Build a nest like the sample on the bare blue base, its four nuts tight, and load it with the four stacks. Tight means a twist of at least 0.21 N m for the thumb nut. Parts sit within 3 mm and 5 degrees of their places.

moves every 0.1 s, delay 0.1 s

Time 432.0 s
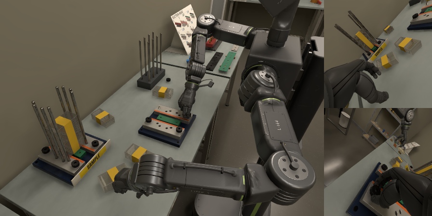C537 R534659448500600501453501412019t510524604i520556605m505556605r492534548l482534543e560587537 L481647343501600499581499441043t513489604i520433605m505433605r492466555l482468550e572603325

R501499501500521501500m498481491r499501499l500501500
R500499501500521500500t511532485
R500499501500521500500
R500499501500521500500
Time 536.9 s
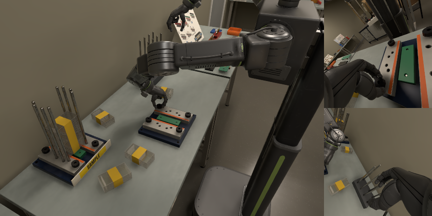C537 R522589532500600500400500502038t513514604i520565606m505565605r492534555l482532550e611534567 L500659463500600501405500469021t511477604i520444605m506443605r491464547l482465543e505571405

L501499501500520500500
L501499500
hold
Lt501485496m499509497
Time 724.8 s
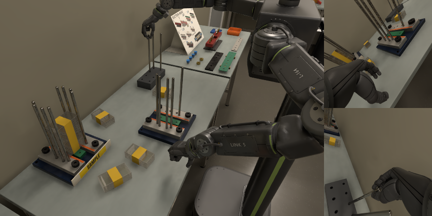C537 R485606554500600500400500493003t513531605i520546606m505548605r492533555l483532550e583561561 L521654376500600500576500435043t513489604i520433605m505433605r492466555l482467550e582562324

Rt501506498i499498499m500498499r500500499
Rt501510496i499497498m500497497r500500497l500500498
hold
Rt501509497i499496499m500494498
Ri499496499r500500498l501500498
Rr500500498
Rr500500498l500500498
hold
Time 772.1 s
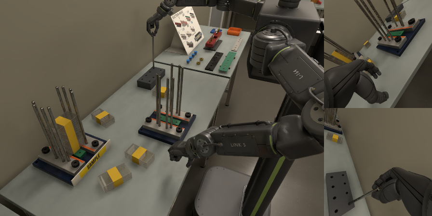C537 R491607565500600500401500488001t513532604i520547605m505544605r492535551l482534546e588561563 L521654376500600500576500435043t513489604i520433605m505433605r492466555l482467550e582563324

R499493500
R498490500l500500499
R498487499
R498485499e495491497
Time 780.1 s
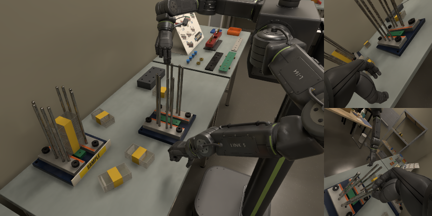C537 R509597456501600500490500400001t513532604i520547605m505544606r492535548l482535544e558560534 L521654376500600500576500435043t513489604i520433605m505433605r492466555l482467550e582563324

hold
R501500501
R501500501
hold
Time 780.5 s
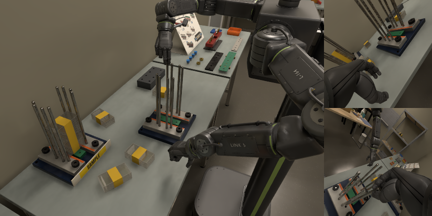C537 R509597456501600500490500401001t513532604i520547605m505544606r492535548l482535544e558560534 L521654376500600500576500435043t513489604i520433605m505433605r492466555l482467550e582563324

hold
R501499500
hold
hold
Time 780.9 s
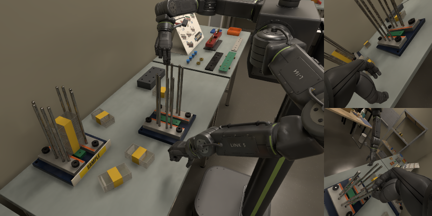C537 R509598456501600500490500401001t513532604i520547605m505544606r492535548l482535544e558560534 L521654376500600500576500435043t513489604i520433605m505433605r492466555l482467550e582563324

hold
hold
hold
hold
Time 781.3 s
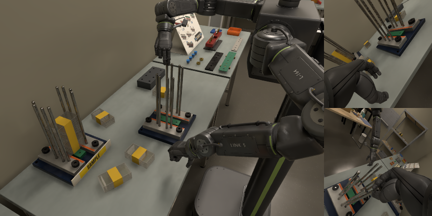C537 R508598456501600500490500400001t513532604i520547605m505544606r492535548l482535544e558560534 L521654376500600500576500435043t513489604i520433605m505433605r492466555l482467550e582563324

hold
hold
hold
hold
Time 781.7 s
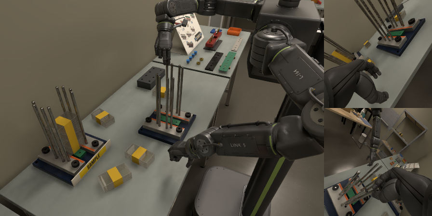C537 R508598456501600500490500400001t513532604i520547605m505544606r492535548l482535544e558560534 L521654376500600500576500435043t513489604i520433605m505433605r492466555l482467550e582563324

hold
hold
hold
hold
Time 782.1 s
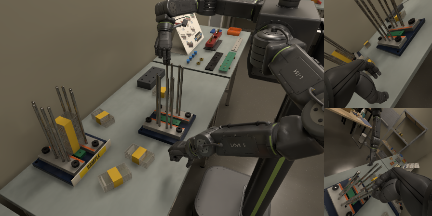C537 R508597456501600500490500400001t513532604i520547605m505544606r492535548l482535544e558560534 L521654376500600500576500435043t513489604i520433605m505433605r492466555l482467550e582563324

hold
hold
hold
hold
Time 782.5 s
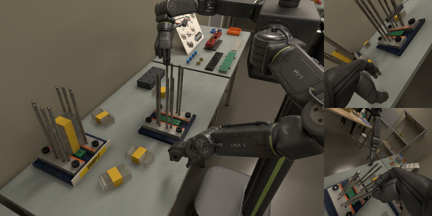C537 R508598456501600500490500400001t513532604i520547605m505544606r492535548l482535544e558560534 L521654376500600500576500435043t513489604i520433605m505433605r492466555l482467550e582563324

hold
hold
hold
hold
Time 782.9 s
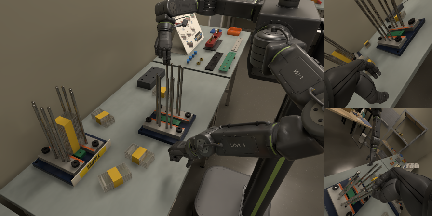C537 R508598456501600500490500400001t513532604i520547605m505544606r492535548l482535544e558560534 L521654376500600500576500435043t513489604i520433605m505433605r492466555l482467550e582563324

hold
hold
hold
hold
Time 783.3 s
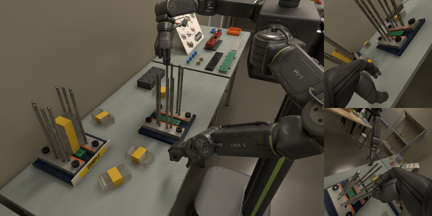C537 R508597456501600500490500400001t513532604i520547605m505544606r492535548l482535544e558560534 L521654376500600500576500435043t513489604i520433605m505433605r492466555l482467550e582563324

Rt502506498m500498499
hold
hold
hold
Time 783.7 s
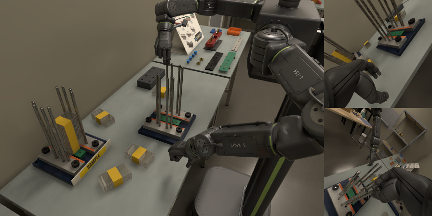C537 R508597456501600500490500400001t513532605i520547605m505543605r492535548l482535544e558560534 L521654376500600500576500435043t513489604i520433605m505433605r492466555l482467550e582563324

hold
hold
R502499501
hold
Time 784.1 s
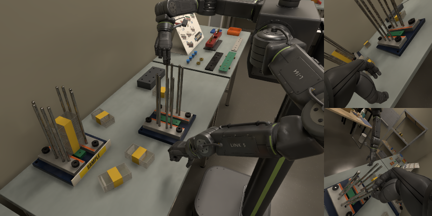C537 R508598456501600500490500400001t513532605i520547605m506543605r492535548l482535544e558560534 L521654376500600500576500435043t513489604i520433605m505433605r492466555l482467550e582563324

R502499502
R501499502
R501499502
hold
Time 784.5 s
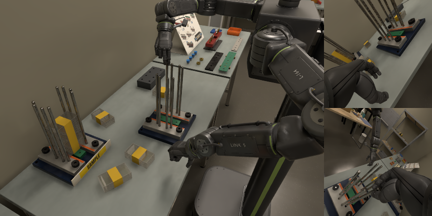C537 R508598457501600500490500400001t513532605i520547605m506543605r492535548l482535544e558560534 L521654376500600500576500435043t513489604i520433605m505433605r492466555l482467550e582563324

R501499501t500507498
hold
hold
hold
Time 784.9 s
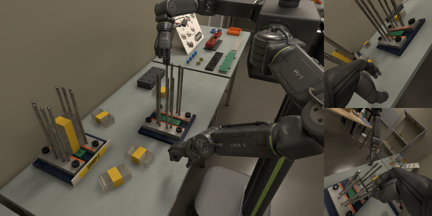C537 R508598457501600500490500401001t513532605i520547605m506543605r492535548l482535544e558560534 L521654376500600500576500435043t513489604i520433605m505433605r492466555l482467550e582563324

R502498501
hold
hold
hold
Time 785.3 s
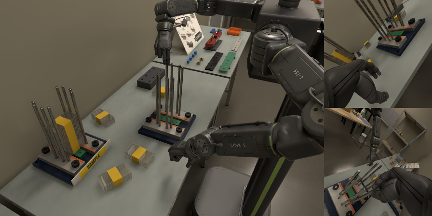C537 R508597457501600500490500400001t513532605i520547605m506543605r492535548l482535544e558560534 L521654376500600500576500435043t513489604i520433605m505433605r492466555l482467550e582563324

hold
R502500501
R502501501
R502502502
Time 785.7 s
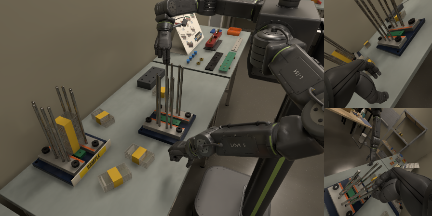C537 R508597457501600500490500400001t513532605i520547605m506543605r492535548l482535544e558560534 L521654376500600500576500435043t513489604i520433605m505433605r492466555l482467550e582563324

R502503502
R502503502
R502504501
R502504501m499497498
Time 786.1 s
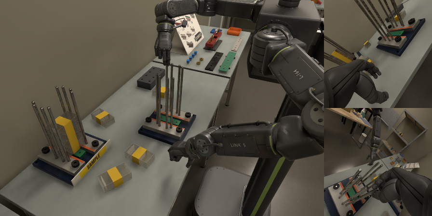C537 R508599457501600500490500400000t513532605i520547605m505543605r492535548l482535544e559561535 L521654376500600500576500435043t513489604i520433605m505433605r492466555l482467550e582563324

R502505502
R502505503
R502505503t501506498i499496499m500498499
R502505503
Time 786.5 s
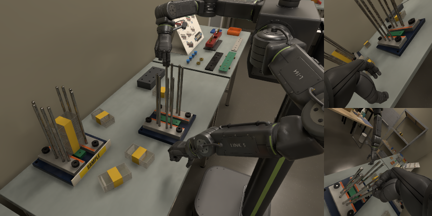C537 R508601458501600500490500400000t513535604i519545605m505541604r492535548l482535544e559562535 L521654376500600500576500435043t513489604i520433605m505433605r492466555l482467550e582563324

R502505502e501500501
R501506502
R501506501
Rm500500501
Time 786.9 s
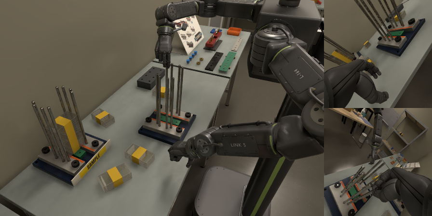C537 R509602458501600500490500400000t513536603i520545605m505540603r492535548l482535544e559562536 L521654376500600500576500435043t513489604i520433605m505433605r492466555l482467550e582563324

hold
hold
hold
hold
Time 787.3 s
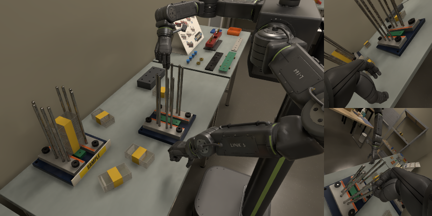C537 R508603459501600500490500401000t513537603i520545605m504540604r492535548l482535544e559563535 L521654376500600500576500435043t513489604i520433605m505433605r492466555l482467550e582563324

Rm500501500
Rt500499500i500500499m501504501r500500502l500499501
Rt500491501i500507500m501511501r500499504l501498504
Rt499486501i501511500m501515501r500500505l500498505
Rt499487501i501510500m500515501r500499505l500499505
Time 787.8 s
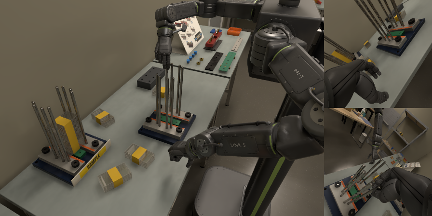C537 R508603459501600500490500400002t513533604i520550605m505545604r492535551l482533546e559563535 L521654376500600500576500435043t513489604i520433605m505433605r492466555l482467550e582563324

Ri500506500m500511501r500499504
Ri499502500m500504500
Ri499500500
Rm500499500
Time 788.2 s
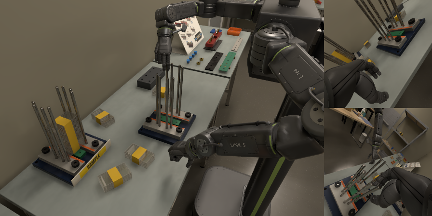C537 R508604459501600500490500400022t512522604i520557605m505558605r492534555l482533550e559563535 L521654376500600500576500435043t513489604i520433605m505433605r492466555l482467550e582563324

hold
hold
hold
hold
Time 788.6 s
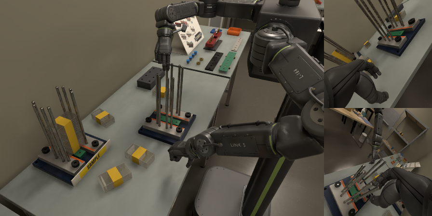C537 R508604459501600500490500400022t512522604i520557605m505557605r492534556l482533550e559563536 L521654376500600500576500435043t513489604i520433605m505433605r492466555l482467550e582563324

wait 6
R502497501
R502494501
R502489500
R502485500
R502482503
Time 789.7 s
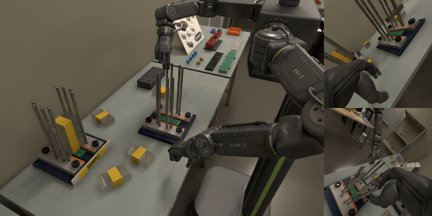C537 R508602459501600500490500400022t512522604i520557605m505557605r492534556l482533550e559562536 L521654376500600500576500435043t513489604i520433605m505433605r492466555l482467550e582563324

R502481507500501500500
R502483517500502501500 L501498500500501500500
R502486524500503501500 L500497501
R502491521
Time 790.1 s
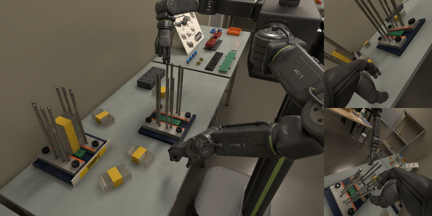C537 R509596461500600500489500401022t512522604i520557605m505557605r492534556l482533550e560559537 L521654376500600500576500435043t513489604i520433605m505433605r492466555l482467550e582562324

L501498501500501501500
L501499500
hold
L501500500500500500500
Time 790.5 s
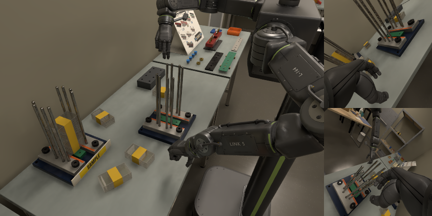C537 R509594466500600500487500401022t512522604i520557605m505557605r492534556l482533550e562559540 L521654376499600500575500434043t513489604i520433605m505433605r492466555l482467550e581561324

R502500504t500497500i500503500m500503500 Lt500502501i500497500m500497500
R502502520500502500500t500491500i500509500m500509500e509499511 L501497501500502500500t500508501i500492500m500491500e499499500
R502504538500504500500t500486500i500514500m500514500 L501495500500503500500t500513500i500486500m500486500
R501509548500505501500t500483500i500517500m500517500 L501493500499505500500t500514500i500487500m500486500e487485501
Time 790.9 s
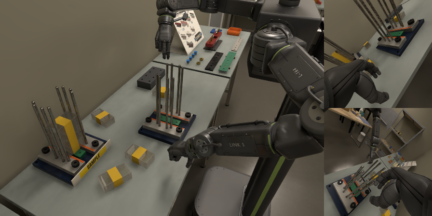C537 R509594467500600500487500401028t512519604i520560605m505560605r492534556l482533550e563559541 L521654376500600500575500433048t513491605i520430606m505430606r492466555l482467550e581561324

R501515549500506501500t500482500i500517500m500517500 L501493500499507500500i500491500e479478502
R502526544500506500500t500486500i500512500m500513500 L500491499499508500500
R503533539500506500500i500507500 L499491499500509500500
R502536532500504500500 L499490500500509500500
